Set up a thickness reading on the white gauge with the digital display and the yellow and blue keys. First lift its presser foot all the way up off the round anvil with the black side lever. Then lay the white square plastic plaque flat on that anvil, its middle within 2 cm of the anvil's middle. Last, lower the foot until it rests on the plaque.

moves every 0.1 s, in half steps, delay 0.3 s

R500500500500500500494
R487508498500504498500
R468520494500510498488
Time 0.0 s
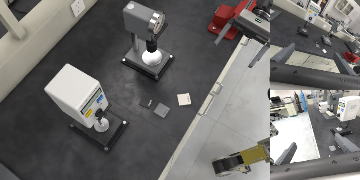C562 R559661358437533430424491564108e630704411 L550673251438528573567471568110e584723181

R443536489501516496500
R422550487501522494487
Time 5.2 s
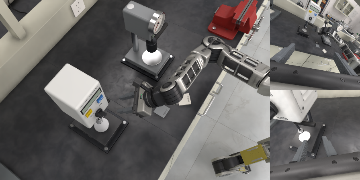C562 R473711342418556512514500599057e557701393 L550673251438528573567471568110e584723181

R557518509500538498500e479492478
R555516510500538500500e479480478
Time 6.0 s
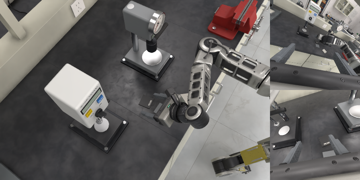C562 R497717345434556550561501579077e551690387 L550673251438528573567471568110e584723181

R559514509500538498500e493426454
R559514509500540498500e493440454
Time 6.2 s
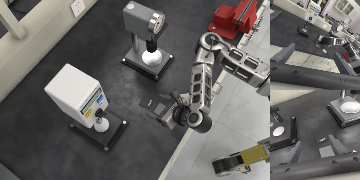C562 R502719345441557557570501572077e550679383 L550673251437528573567471568110e584723181

R558516507500540500500e493452456
R560516505500538500500e494464460
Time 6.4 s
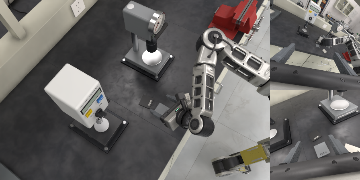C562 R508720346449557565579500562077e549671379 L550673251438528573567471568110e584723181

R560516503500538498500e495474466
R560514503498538498500e497480472
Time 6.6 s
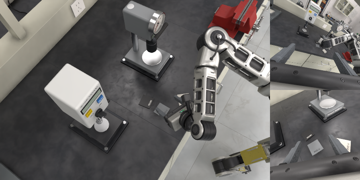C562 R514722347459557571587500550077e549665374 L550673251438528573567471568110e584723181

R555514501498536498500e496490478
R545512501500528498500e495494485
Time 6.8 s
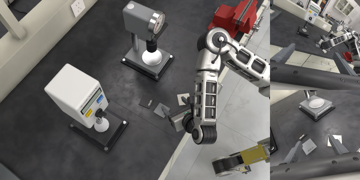C562 R521723348469556577593500537077e548662370 L550673251438528573567471568110e584723181

R533510502500520498500e498494488
R516504501500512500500
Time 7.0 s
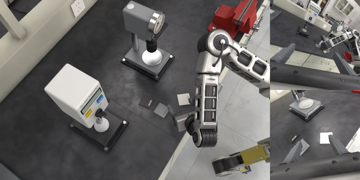C562 R527725348480557580597501524077e548661368 L550673251438528573567471568110e584723181

hold
R500500500
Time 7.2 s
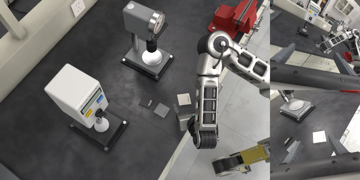C562 R532726348488557581599500515077e547660366 L550673251438528573567471568110e584723181

hold
R500502502
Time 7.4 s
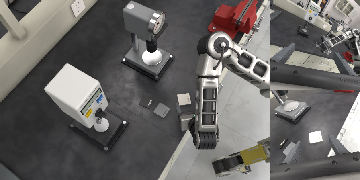C562 R533726348491557582599500511077e547660366 L550673251438528573567471568110e584723181

R496514513e503498504
R495526525e507492505
R493534536e507500513
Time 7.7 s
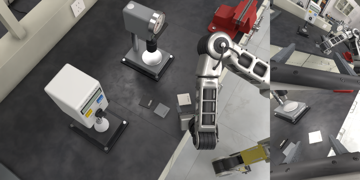C562 R533727348491557582599500511077e547660366 L550673251438528573567471568110e584723181

R493540538
R497538527
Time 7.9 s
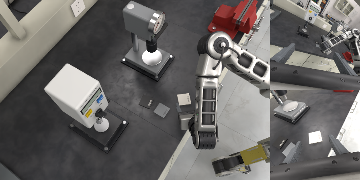C562 R533728350491557582599500511077e548659366 L550673251438528573567471568110e584723181

R500530510
R500514502
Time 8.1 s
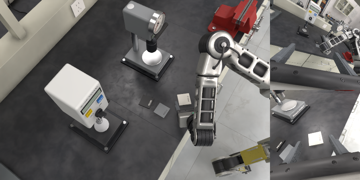C562 R532734355491557582599500511077e548661369 L550673251438528573567471568110e584723181

hold
R500500500
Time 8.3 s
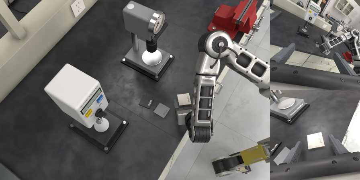C562 R532737357491557582599500511077e547663369 L550673251438528573567471568110e584723181

R500500498500500500462
hold
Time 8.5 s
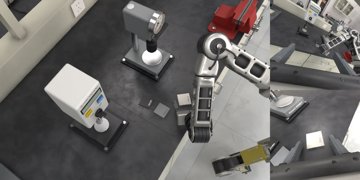C562 R532737357491557582599500511077e547663369 L550673251438528573567471568110e584723181

R500500500
hold
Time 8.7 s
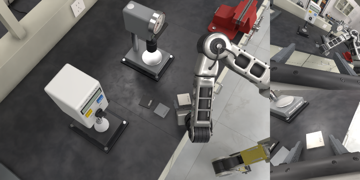C562 R532737357491557582599500511072e547663369 L550673251438528573567471568110e584723181

hold
hold
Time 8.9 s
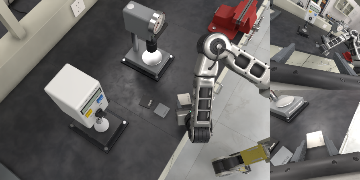C562 R532737357491557582599500511049e547663369 L550673251438528573567471568110e584723181

R500480500
R498458498
R491438496500496500500
R480430490500492500500
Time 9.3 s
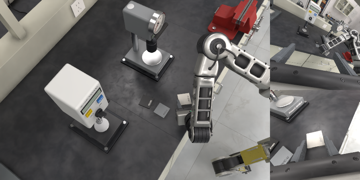C562 R532737357491557582599500511049e548662369 L550673251438528573567471568110e584723181

R450444475500482500500
R423466462500474500500
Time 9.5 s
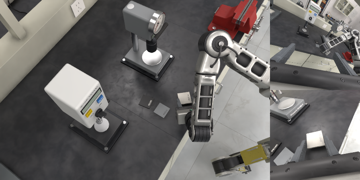C562 R531732356491557581599500511049e550659371 L550673251438528573567471568110e584723181

R407486453502468500500e486490458
R404498449500464500500
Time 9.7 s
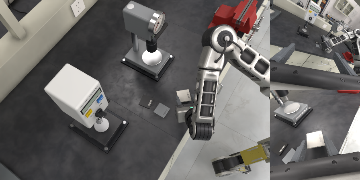C562 R528724355487558581599500515049e552656370 L550673251438528573567471568110e584723181

R402502448500462502500
R400502448498462502500
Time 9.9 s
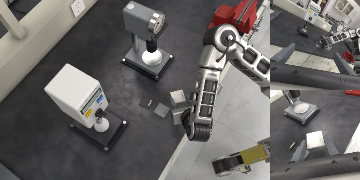C562 R516721349477557579596499529049e550655366 L550673251438528573567471568110e584723181

R402502448498462500500
R402502448500462500500
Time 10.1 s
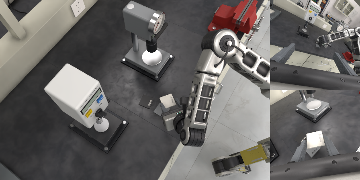C562 R506721344466557575591499541049e548656362 L550673251437528573567471568110e584723181

R402502446500462502500e479526478
R403502444500464502500e477540486
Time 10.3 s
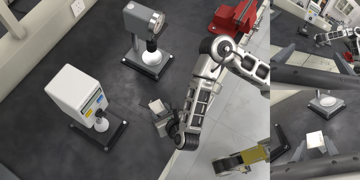C562 R498721339459558571586500550049e546657359 L550673251437528573567471568110e584723181

R404502446498464500500e477542488
R408502449498464500500
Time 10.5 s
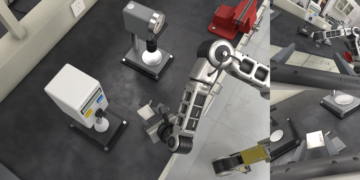C562 R488721334450557565579499561049e544660356 L550673251437528573567471568110e584723181

R427502459500470502500
R447502470500478502500
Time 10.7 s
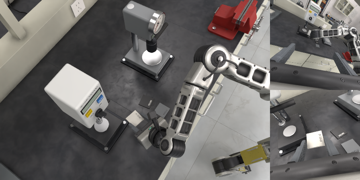C562 R477721328442557558570499571049e542664354 L550673251437528573567471568110e584723181

R472500483
R491500494
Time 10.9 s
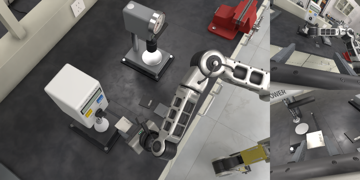C562 R468721323436558550561500579049e540666352 L550673251437528573567471568110e584723181

hold
hold
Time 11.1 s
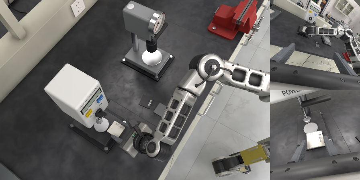C562 R463721320432557546556500583049e540667351 L550673251437528573567471568110e584723181

hold
hold
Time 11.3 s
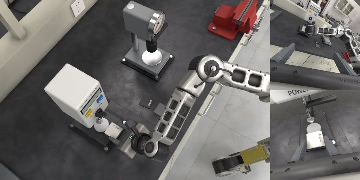C562 R463721320432557546556500583049e540667351 L550673251438528573567471568110e584723181

R482504512
R464508525
R450510534
R446510535
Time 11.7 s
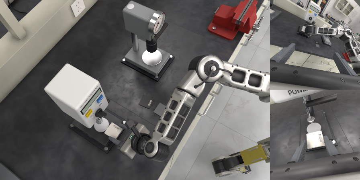C562 R462722321432557546556500583049e540668351 L550673251438528573567471568110e584723181

R460516526
R478518514500498502521
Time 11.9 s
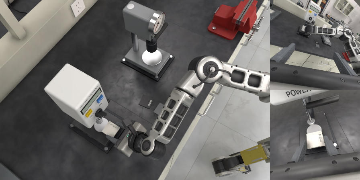C562 R458723323432558546556500583049e539670351 L550673251438528573567471568110e584723181

R491512506
hold
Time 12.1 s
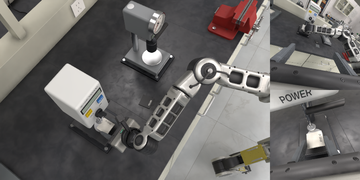C562 R451725328432558546556500583049e538673351 L550673251438528573567471568110e584723181

hold
hold
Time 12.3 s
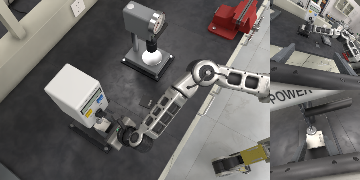C562 R450726328432557545555500583070e538674351 L550673251438528573567471568110e584723181

hold
R516492489
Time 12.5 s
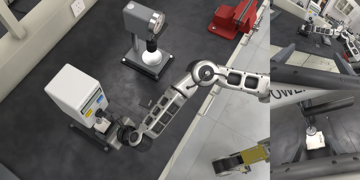C562 R450726328431557545555500583070e538674351 L550673251438528573567471568110e584723181

R535482479
R549468480500496500500
R555458491500490500460
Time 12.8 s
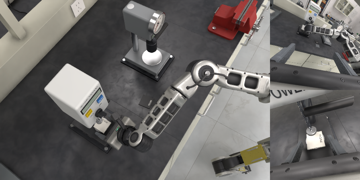C562 R452726327432557545555500583070e538673351 L550673251438528573567471568110e584723181

R547446521500480500460
R535438552500472502460
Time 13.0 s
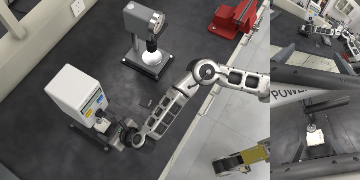C562 R455724325431557545555500584070e539670353 L550673251438528573567471568110e584723181

R528438570500466502470
R526438570500466502500e567512623
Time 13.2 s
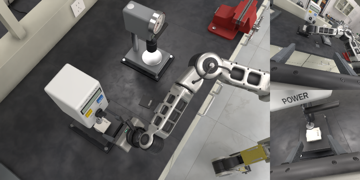C562 R461719325429557541550500586043e543665361 L550673251438528573567471568110e584723181

R519442564500468502500e564526606
R505452558502474502500
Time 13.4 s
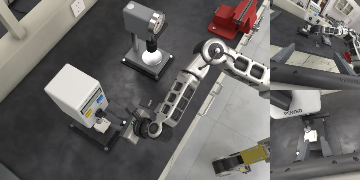C562 R465712332424556533540500592005e550663374 L550673251438528573567471568110e584723181

R479468539502482502500
R455488519500490500500
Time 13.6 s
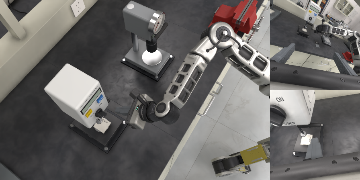C562 R467705339420555523528501596000e557666386 L550673251438528573567471568110e584723181

R441500510
R444506505
